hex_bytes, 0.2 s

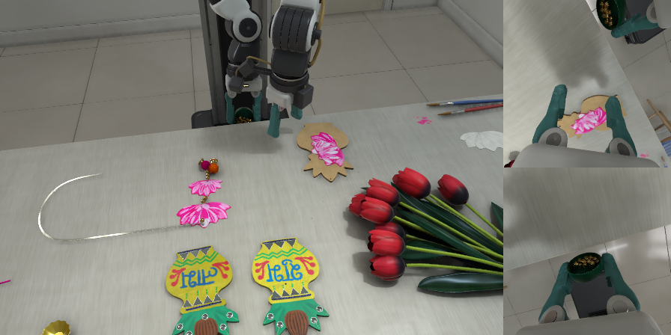R -36 566 704, -4 95 -31, -99 -8 -11, 41. L 49 511 618, -4 100 3, 67 0 74, 57. Camera 1311, -2 72 69, 100 3 0

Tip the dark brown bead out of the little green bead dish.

8008208067DA7F27F2825800800800800800800347
